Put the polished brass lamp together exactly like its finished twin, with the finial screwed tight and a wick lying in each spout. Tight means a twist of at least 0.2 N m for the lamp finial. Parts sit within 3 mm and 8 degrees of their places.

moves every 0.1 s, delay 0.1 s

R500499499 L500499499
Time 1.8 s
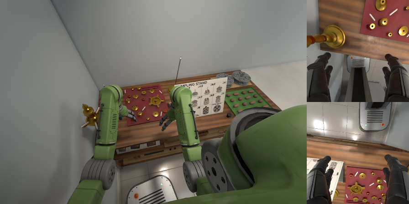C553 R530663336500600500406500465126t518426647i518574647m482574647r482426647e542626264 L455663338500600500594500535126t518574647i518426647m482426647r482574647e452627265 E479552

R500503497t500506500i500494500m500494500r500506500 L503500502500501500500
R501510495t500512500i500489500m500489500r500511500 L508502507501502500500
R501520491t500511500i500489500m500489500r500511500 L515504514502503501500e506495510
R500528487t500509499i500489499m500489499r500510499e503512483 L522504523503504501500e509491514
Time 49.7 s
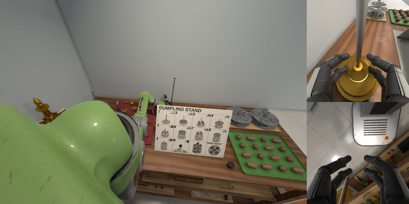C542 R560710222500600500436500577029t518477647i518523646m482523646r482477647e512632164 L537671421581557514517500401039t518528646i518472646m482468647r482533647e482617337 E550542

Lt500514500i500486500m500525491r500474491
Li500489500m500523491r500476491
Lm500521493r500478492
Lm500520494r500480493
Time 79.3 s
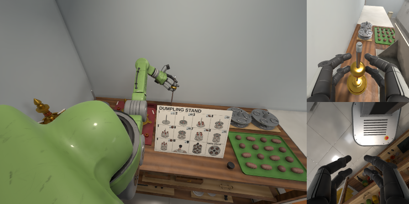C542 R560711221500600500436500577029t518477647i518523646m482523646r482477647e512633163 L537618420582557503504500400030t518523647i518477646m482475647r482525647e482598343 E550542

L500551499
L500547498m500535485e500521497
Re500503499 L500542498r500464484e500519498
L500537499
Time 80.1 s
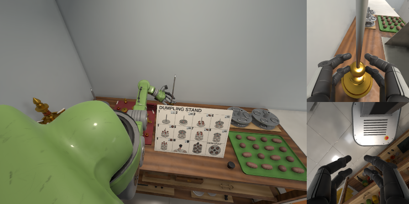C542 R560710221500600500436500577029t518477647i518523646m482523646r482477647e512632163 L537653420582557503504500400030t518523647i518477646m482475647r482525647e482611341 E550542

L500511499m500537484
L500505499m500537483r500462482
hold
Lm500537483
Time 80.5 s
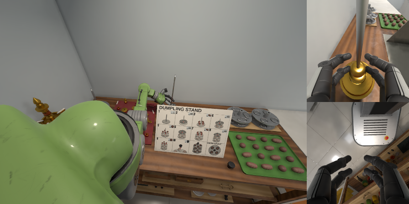C542 R560710222500600500436500577029t518477647i518523646m482523646r482477647e512632163 L537659421582557503504500400030t518523647i518477646m482475647r482526647e482612342 E550542

hold
Lt500503500i500497501m500535484r500465484
Lt500509500i500491500m500529486r500470486
Lt500512500i500488500m500524488r500476488
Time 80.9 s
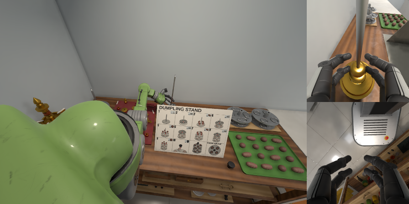C542 R560710222500600500436500577029t518477647i518523646m482523646r482477647e512632164 L537659421582557504504500400031t518524647i518476646m482475647r482526647e482612342 E550542

Li500490500m500521489r500477489
L500500498m500520490r500479490
Lt500502500m500518492r500481492
Lm500516494r500483493
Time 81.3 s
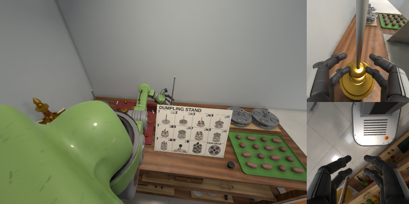C542 R559710222500600500436500577029t518477647i518523646m482523646r482477647e511632163 L537659421582557504504500400054t518535647i518465647m482475644r482526645e482612342 E550542

Lm500515495r500485495
Lm500513496r500486496
Lm500511497r500488497
Lm500510498r500490498
Lm500508498r500492498
Lm500506499r500494499
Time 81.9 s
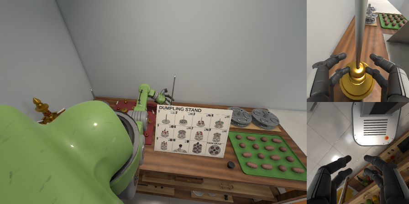C542 R559710222500600500436500577029t518477647i518523646m482523646r482477647e511632163 L537659420582557503504500400055t518536647i518464647m482473644r482526644e482612342 E550542

Lm500505500r500495500
Lm500503500r500497500
Lm500502500r500499500
Lm500500501r500501500
Lm500498501r500502501
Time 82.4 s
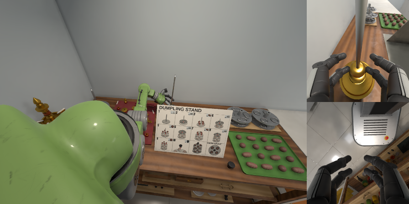C542 R560710222500600500436500577029t518477647i518523646m482523646r482477647e512632163 L537659420582557504504500400055t518536647i518464647m482472646r482528645e482612342 E550542

Lm500497501r500503501
Lm500495500r500505501
Lm500494500r500506501
Lm500494500r500506500
L499498499r500504500
L493494499
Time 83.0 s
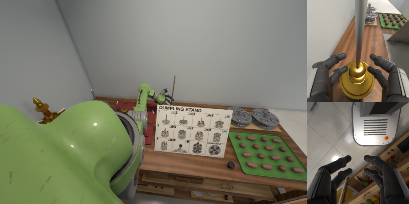C542 R560710221500600500436500577029t518477647i518523646m482523646r482477647e512632163 L537659420582557504504500400055t518536647i518464647m482466646r482534647e482612342 E550542

L485489498
L473485497500499500500
L461484495500497500500
L448489495500490499500
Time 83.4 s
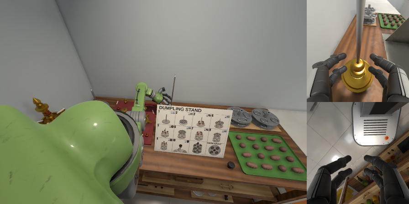C542 R559710221500600500436500577029t518477647i518523646m482523646r482477647e511632163 L531656420582557504505500400056t518536647i518464647m482464646r482536646e479612341 E550542

L439496494500483498500
L435502495501476497500
L435505496501471497500
L436507495501469498500
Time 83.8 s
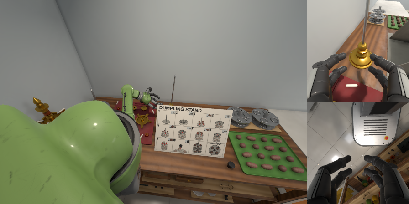C542 R560710221500600500436500577029t518477647i518523646m482523646r482477647e512632163 L507653419580555523528500404056t518536647i518464647m482464646r482536646e470620329 E550542

L436508494500469499500
Re500499500 L437508492500472500500e494520464
L438508491499475501500
L444507491499480502500
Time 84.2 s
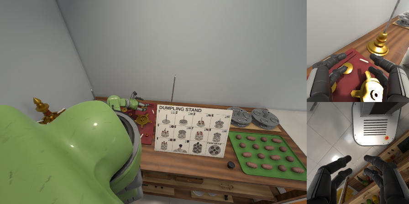C542 R560710222500600500436500577029t518477647i518523646m482523646r482477647e512632164 L479657418564554555565500424056t518536647i518464647m482464646r482536646e465629312 E550542

L452506491498486502500
L465505493498491502500
L477505494499494501500
L489503497
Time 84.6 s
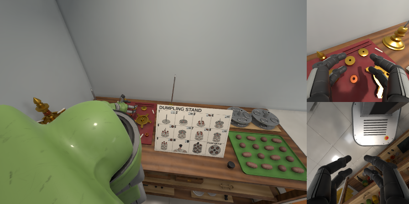C542 R560710222500600500436500577029t518477647i518523646m482523646r482477647e512632164 L459659415550557566580500440056t518536647i518464647m482464646r482536646e463631306 E550542

hold
hold
hold
hold
L501506499500500501500t500497500i500503500m500503500r500497500
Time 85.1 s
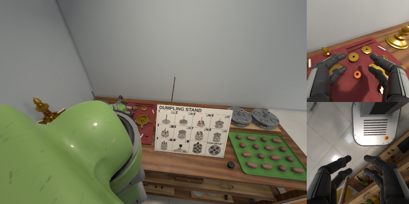C542 R560710222500600500436500577029t518477647i518523646m482523646r482477647e512632164 L456660415548557567582500442056t518536647i518464647m482464646r482536646e463631305 E550542

L501514499t500495500i500505500m500505500r500495500
L501521499t500495500i500505500
L500523500t500495500i500505500m500505500r500495500
L500523499t500498500i500502500m500501500r500499500
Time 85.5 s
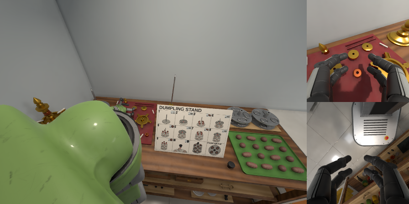C542 R560710222500600500436500577029t518477647i518523646m482523646r482477647e512632164 L456667415547557567582500442047t518531647i518468647m482468646r482532646e463633305 E550542

L500519499t500492498i500511497m500511498r500489498
L501514499t500498500i500502500m500502500r500498500
L501510499t500494499i500508499m500507499r500493499
L501506499t500502501i500497501m500497501r500503501
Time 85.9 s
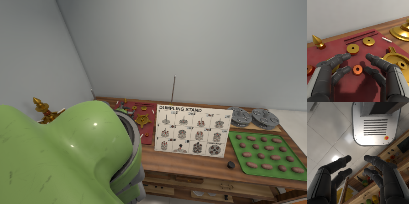C542 R560710222500600500436500577029t518477647i518523646m482523646r482477647e512632164 L456674415547557567582500442035t518526646i518475646m482474646r482526646e463634305 E550542

Lm500498501
hold
hold
Lt500497500i500502500m500503500r500497500
Lt500495500i500504500m500505500r500495500
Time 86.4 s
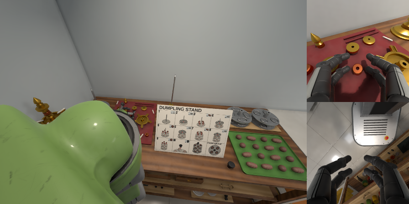C542 R560710222500600500436500577029t518477647i518523646m482523646r482477647e512632164 L456676415547557567582500442038t518527647i518473646m482473647r482528647e463635305 E550542

Lt500495500m500505500
Lt500495500i500504500m500505500r500495500
Lt500496500i500504500m500505500r500495500
Li500504500
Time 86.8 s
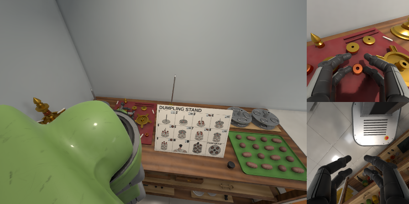C542 R560710222500600500436500577029t518477647i518523646m482523646r482477647e512632164 L456676415547557567582500442028t518521647i518477646m482478647r482522646e463635305 E550542

Lt500498499i500502499m500503499r500497499
Lt500494498i500508498m500510497r500491497
Lt500490496i500514495m500516494r500484494
Lt500491496i500513495m500517493r500484494
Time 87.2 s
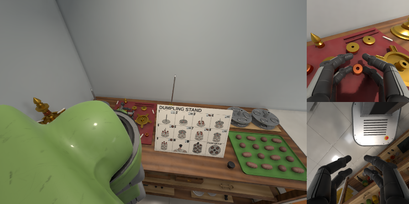C542 R560710222500600500436500577029t518477647i518523646m482523646r482477647e512632164 L456676415547557567582500442016t518516645i518483645m482480647r482520646e463635305 E550542

Lt500505502i500496502m500501500r500499500
Lr500499501
hold
Lr500497500
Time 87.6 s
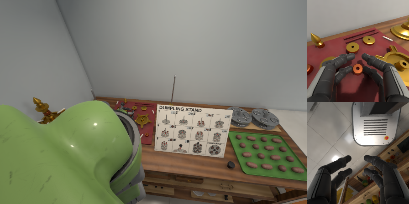C542 R560710222500600500436500577029t518477647i518523646m482523646r482477647e512632164 L456676415547557567582500442017t518517646i518484646m482480647r482521647e463635305 E550542

Lm500503500
Lr500496499
hold
L500497500m500504499r500496499
L500494500
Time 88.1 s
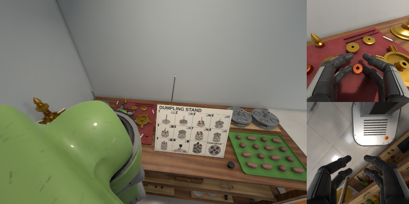C542 R560710222500600500436500577029t518477647i518523646m482523646r482477647e512632164 L456676415547557567582500442020t518518647i518482646m482480647r482520647e463635305 E550542

L500488499r500495499
L502481499m500505498
L506469500500501500500r500495499
L512459502500504500500
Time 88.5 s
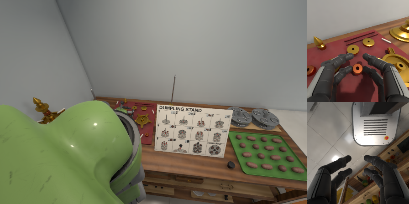C542 R560710222500600500436500577029t518477647i518523646m482523646r482477647e512632163 L456671415547557567582500442020t518519647i518482646m482480647r482520647e463634304 E550542

L521450503500508500500m500505498r500494498
L528445504499513500500m500506498
L533443504500518500500
L536443504500521500500r500494498
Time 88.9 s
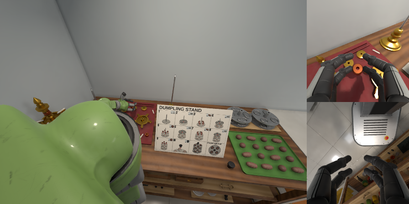C542 R560710222500600500436500577029t518477647i518523646m482523646r482477647e512632164 L464652416553558562575500434020t518519647i518482646m482480647r482520647e463628309 E550542

L538445503500523500500
L539445503500524499500m500507498r500493498
Re500499500 L541446503500524499500e500464538
L542447504500523500500
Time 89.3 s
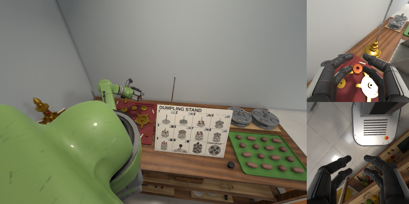C542 R560710222500600500436500577029t518477647i518523646m482523646r482477647e512632164 L480629417570558542552501414020t518519647i518482646m482480647r482520647e462615321 E550542

L543447504500521500500m500508498
L543447503500519499500
L543447503500516499500r500492497
L541449503500514500500
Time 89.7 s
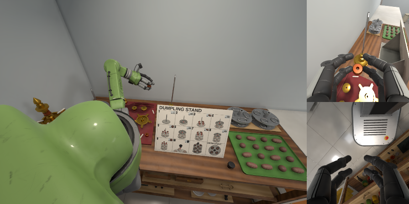C542 R560710221500600500436500577029t518477647i518523646m482523646r482477647e512632163 L498608418580557519523500403020t518519647i518482646m482480647r482520647e465598335 E550542

L537454503500511500500m500508497
L531462502500508500500m500509497
L523472501500505500500
L516480500
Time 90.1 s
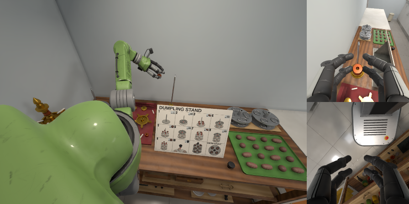C542 R560710221500600500436500577029t518477647i518523646m482523646r482477647e512632163 L513589419582558505506500400020t518519647i518482646m482480647r482519647e470581345 E550542

L508490499501501499500m500509497
L502496499r500491497
Lm500510497
hold
